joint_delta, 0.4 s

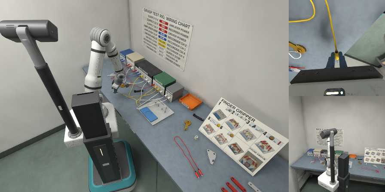R joints 45 20 144 45 27 -144, 320 -161 76, 19 27 -94, -83 56 0, 13. Torso joints 519. Base. Camera -780 -143 1015, 71 -19 -68, -25 -97 1

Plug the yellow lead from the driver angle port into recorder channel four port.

R500295490368606899488 B500500500
